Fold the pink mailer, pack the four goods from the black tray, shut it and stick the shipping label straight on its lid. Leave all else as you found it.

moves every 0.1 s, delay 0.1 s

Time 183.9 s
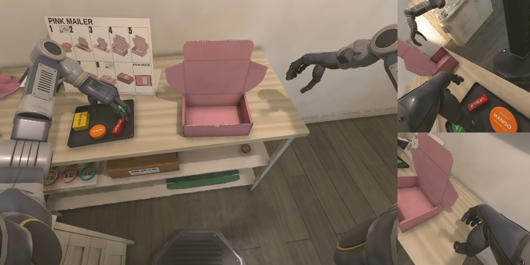C555 R580599374479598499455491589051t515514624i521580625m504580625r487581622l472583609e614570278 L418621359500600500402500520096t515512623i524394624m506394625r490460566l479461560e399588295 E500555

L499508498t500484501i500513501m500513500
L499508497t500487500i500512500m500512500
L499508497t500486500i500511500m500512500
L499508498t500486500i500511500m500512500
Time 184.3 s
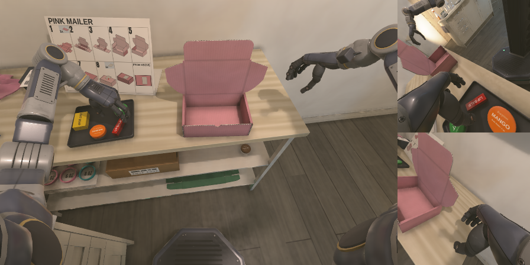C555 R580599374479598499455491589051t515514624i521580625m504580625r487581622l472583609e614570278 L417625359500600500402501520072t515495624i523408626m506408625r490460566l479461560e399589294 E500555

L499509497t500493500i500511500m500512500
L499509497t500497500i500511500m500510500
L499509497t500498500i500505500m500505500
L499509497i500504500m500503500
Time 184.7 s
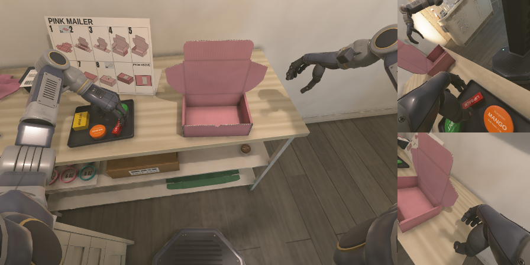C555 R580599374479598499455491589051t515514624i521580625m504580625r487581622l472583609e614570278 L417629358500600500402500520046t515483624i523422626m506422625r490460566l479461560e400591293 E500555

L500512498t500499500
L500516498t501492499i500506499m500505499r500500498l500500498
L500517499t500498500i500502500m500501500r500499500l500500499
L499516499t500500501i500499500r500500501
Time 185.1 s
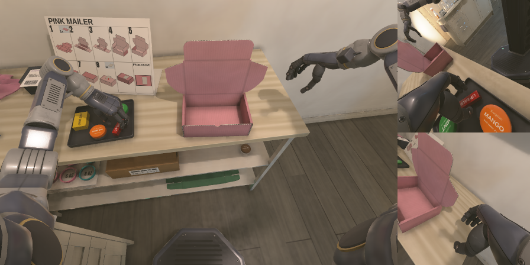C555 R580599375479598499455491589051t515514624i521580625m504580625r487581622l472583609e614570278 L417634357500600500402500520040t515481624i523426625m506426625r490460566l479461560e400593292 E500555

L500509499t499503501r500500501l500500501
L500503499
hold
hold
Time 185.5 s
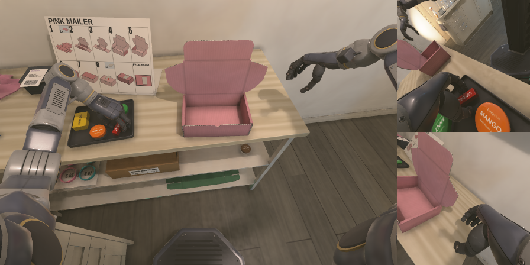C555 R580599374479598499455491589051t515514624i521580625m504580625r487581622l472583609e614570278 L417639358500600500402500520040t515481625i524425625m506426625r490460566l479461560e401594292 E500555

Lt500494499i500504500m500504500
Lt500493499i500505500
Li500505500m500505500
Lt500496500i500505500m500504500
Lt500497500i500505500m500504500
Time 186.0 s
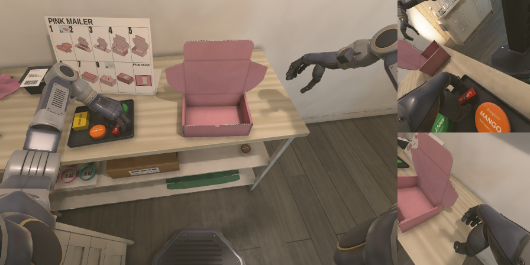C555 R580599374479598499455491589051t515514624i521580625m504580625r487581622l472583609e614570278 L417639358500600500402500520030t515475624i523430625m506430625r490460566l479461560e401594292 E500555

Li500505500m500504500
Lt500497500i500505500m500504500
Lt500497500i500505500m500504500
Lt500497500i500505500m500504500
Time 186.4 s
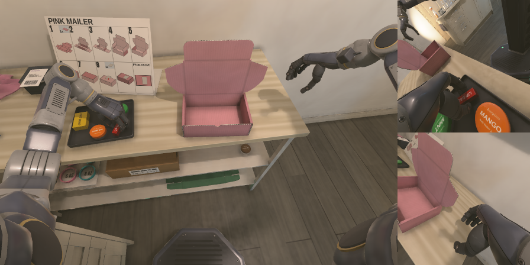C555 R580599375479598499455491589051t515514624i521580625m504580625r487581622l472583609e614570278 L417639358500600500402500520022t515472624i524436626m506435625r490460566l479461560e401594292 E500555

Lt500496500i500506500m500505500
Lt500501500i500500499m500505500
Lt501495499i500503499m500501499
Lt501486496i499506498m500504498r500500497l500500498
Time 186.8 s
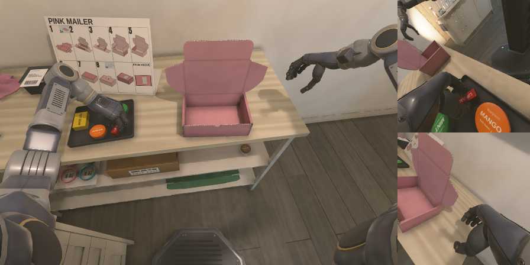C555 R580599375479598499455491589051t515514624i521580625m504580625r487581622l472583609e614570278 L417639358500600500402500520017t515471625i524439626m506439626r490460566l479461560e401594292 E500555

Lt502477493i498510497m500507496l501500497
Lt502477492i498511496m500509496r500500497
Li498513495m500511495r500500497l501499497
L500498499t503478492r500500497
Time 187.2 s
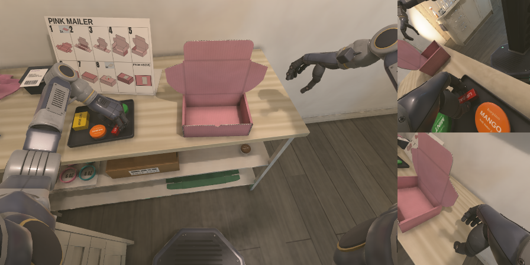C555 R580599375479598499455491589051t515514624i521580625m504580625r487581622l472583609e614570278 L417639358500600500402500520015t515469624i524439626m506439625r490460563l479461557e401594292 E500555

L500492499m499511495r500500497l500500498
L501483498i498512496r500500497l500500498
L501472498
L501466499r500499497l500499498
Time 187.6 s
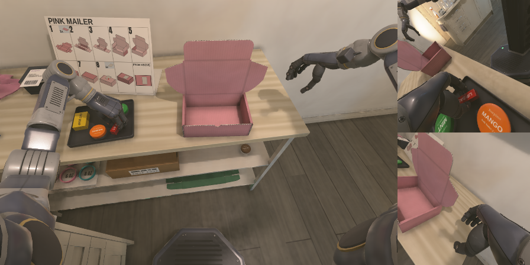C555 R580599374479598499455491589051t515514624i521580625m504580625r487581622l472583609e614570278 L417636357500600500402500520014t515469624i524440625m507439625r490460560l479460554e401594292 E500555

L500476499
L500492499
Lr499499499l500499498
hold
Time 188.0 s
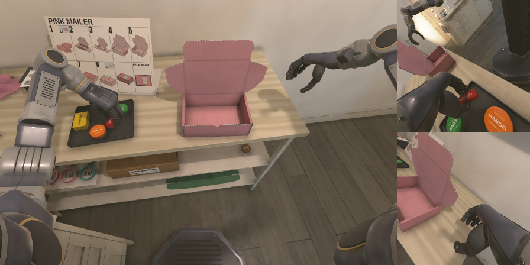C555 R580599375479598499455491589051t515514624i521580625m504580625r487581622l472583609e614570278 L417626357500600500402500520014t515469624i525440625m506439625r490459557l479459552e400591293 E500555

L503498499
L522492499500498500500r500499499
L542487500500497500500e509507502
L550485501500496500500e511506505
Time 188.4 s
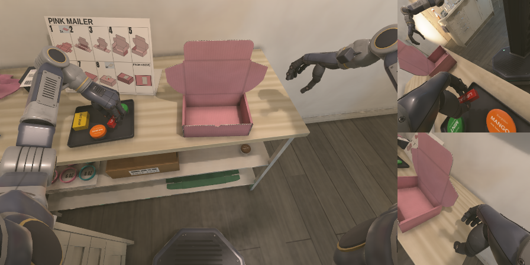C555 R580599374479598499455491589051t515514624i521580625m504580625r487581622l472583609e614570278 L421625358500600500402500519014t515469624i525440625m506439625r490458557l478459551e401592293 E500555

L551484501500496500500
L551484501500496499500
L551485501501496499500
L551486500501496500500
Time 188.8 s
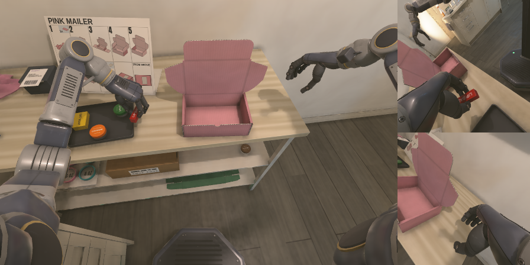C555 R580599374479598499455491589051t515514624i521580625m504580625r487581622l472583609e614570278 L443618359500600500401500513014t515469624i525440625m506439625r490458556l478459551e406595296 E500555

L551488501500496500500
L552490501500496499500e519497513
L553492500500496499500t504478492r500499500e519497512
L552496500500496500500
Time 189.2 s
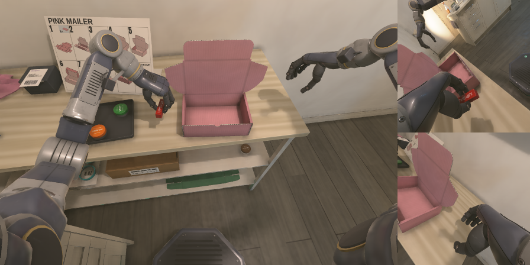C555 R580599374479598499455491589051t515514624i521580625m504580625r487581622l472583609e614570278 L466613359500600500400500508014t515469624i525440625m506439625r490458556l478459551e415595301 E500555

L551499501500496500500
L551501501501497499500
L551503502501497499500
L549508502501497500500
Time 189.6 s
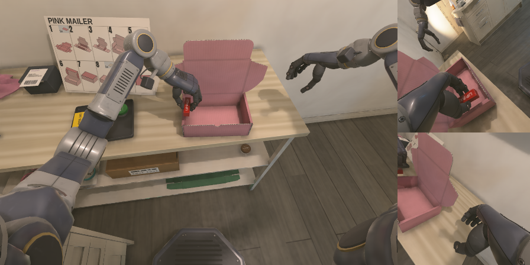C555 R580599374479598499455491589051t515514624i521580625m504580625r487581622l472583609e614570278 L489612360500600500400500502014t515469624i525440626m506439625r490457556l478459551e425594306 E500555

L543515503500497500500
L525529505500498499500
L507541505501499499500e505511493
L498542503e499512491
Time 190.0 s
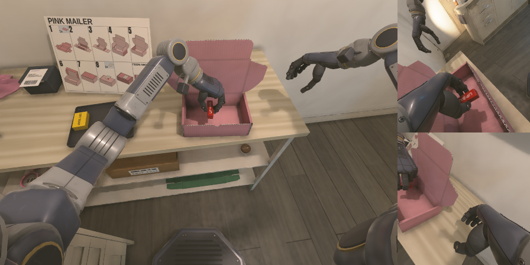C555 R580599374479598499455491589051t515514624i521580625m504580625r487581622l472583609e613570278 L507620362500600499400500498014t516469624i525440626m506439625r490457556l478459551e436594308 E500555

L497536500
L498527498
L499519498
L499510499
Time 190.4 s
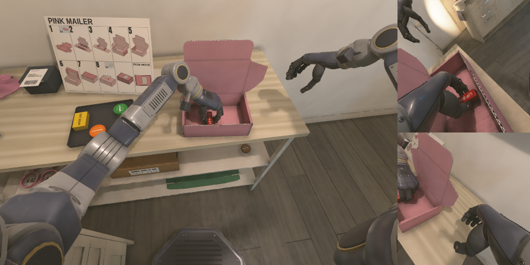C555 R580599374479598499455491589051t515514624i521580625m504580625r487581622l472583609e614570278 L507636363500600500400500498014t516469624i525440626m506439625r490457556l478459551e436599304 E500555

hold
hold
hold
hold
hold
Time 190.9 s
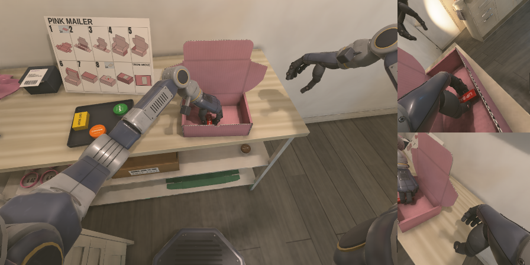C555 R580599374479598499455491589051t515514624i521580625m504580625r487581622l472583609e613570278 L507638363500600500400500498014t516469624i525440626m506439625r490457556l478459551e436600304 E500555

hold
L498499499
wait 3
Lt502489497i498507498m500505498
Lt500501500i500501500m500501500
Lt500502500i500499500m500498500
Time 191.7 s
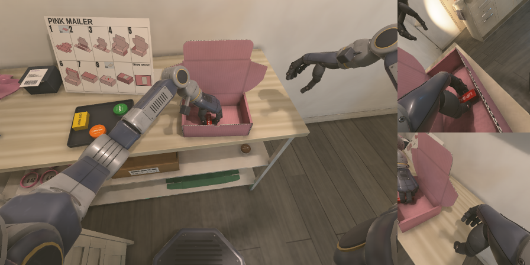C555 R580599374479598499455491589051t515514624i521580625m504580625r487581622l472583609e613570278 L507638363500600500400500498014t516469624i525440626m506439625r490457556l478459551e436600304 E500555

Lt500502500i500497500m500497500
Lt500502500i500496500m500496500
Lt500506500i500491500m500493500r500501502l500501501
Lt500505500i500493500r500500504l501502505
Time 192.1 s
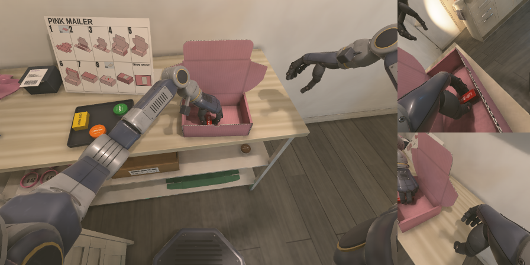C555 R580599374479598499455491589051t515514624i521580625m504580625r487581622l472583609e613570278 L507638363500600500400500498020t515472624i525437626m507436625r490457556l478459551e436600304 E500555

Lt500503500r500502506l500501504
Li499499500r500501503l500501503
Lr500503504l500501504
Lr500502503l501501504
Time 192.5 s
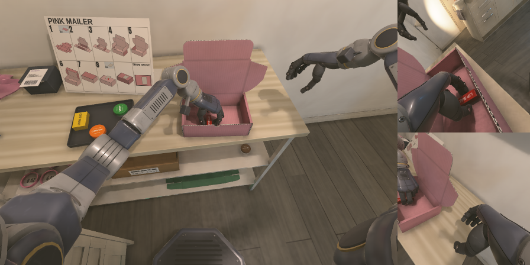C555 R580599374479598499455491589051t515514624i521580625m504580625r487581622l472583609e613570278 L507638363500600500400500498031t515476624i524430626m506430625r490459561l478460555e436600304 E500555

Ll501500504
Lr500500502
hold
Lr500499501
L499491499r500499501
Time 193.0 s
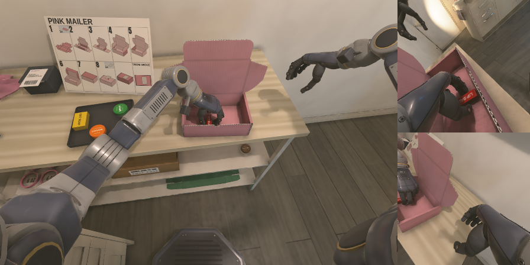C555 R580599374479598499455491589051t515514624i521580625m504580625r487581622l472583609e613570278 L507638363500600500400500498031t515476624i524430626m506430625r490460565l479461559e436600304 E500555

L499477499
L498463498
L498453495
L488456493
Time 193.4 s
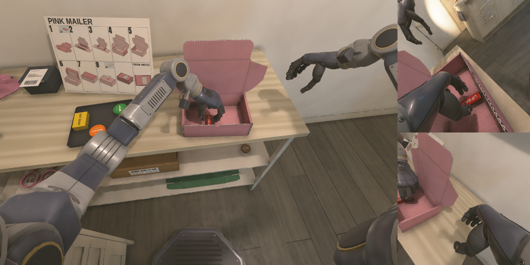C555 R580599374479598499455491589051t515514624i521580625m504580625r487581622l472583609e613570278 L506630363500600500400500498031t515476624i524430626m506430625r490460566l479461560e435597306 E500555

L471468493
L456482494e474499495
L448492495e471503491
L446498496e473505488
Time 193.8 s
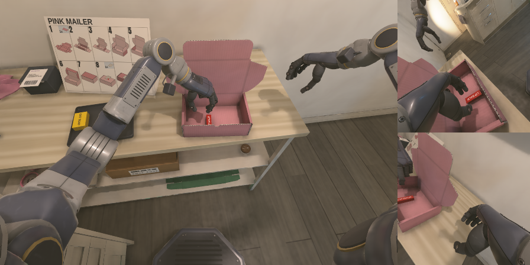C555 R580599374479598499455491589051t515514624i521580625m504580625r487581622l472583609e613570278 L493615360500600501400500498031t515476624i524430626m506430625r490460566l479461560e425596304 E500555

L446500497e476504488
L447500499499496500500e477504486
L448501500500491500500e478506484
L452501501500487501500
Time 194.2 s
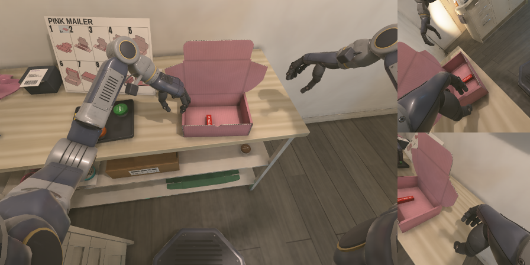C555 R580599374479598499455491589051t515514624i521580625m504580625r487581622l472583609e614570278 L473615360501600500400501495031t515476624i524430626m506430625r490460566l479461560e417598300 E500555

L458500501499484501500
L465499501500482500500
L470500501500482500500
L472500502500482500500
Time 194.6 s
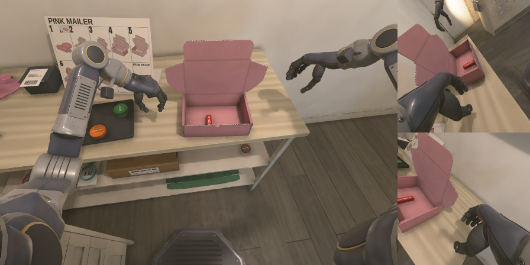C555 R580599374479598499455491589051t515514624i521580625m504580625r487581622l472583609e614570278 L454615360501600500404501472031t515476624i524430626m506430625r490460566l479461560e410601292 E500555

L472499502500482500500
L472498502500482500500
L472499502500482500500
L473499502500482501500
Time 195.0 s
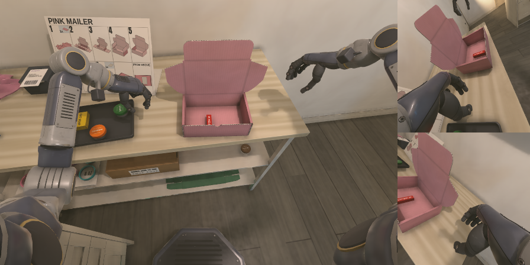C555 R580599375479598499455491589051t515514624i521580625m504580625r487581622l472583609e614570278 L442615362501600500415501447031t515476624i524430626m506430625r490460566l479461560e407604286 E500555

L473498501500482501500e493502491
L472498500500482500500e493502490
L472499500500482500500
L472499501500482500500
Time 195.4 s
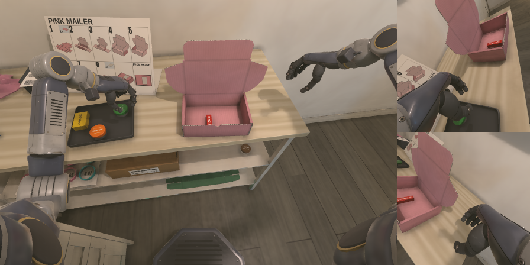C555 R580599375479598499455491589051t515514624i521580625m504580625r487581622l472583609e614570278 L429615363500600500433500426031t515476624i524430626m506430625r490460566l479461560e404606282 E500555

L472499502500482500500
L473500502500482500500
L473500502500482501500
L473499502500482501500
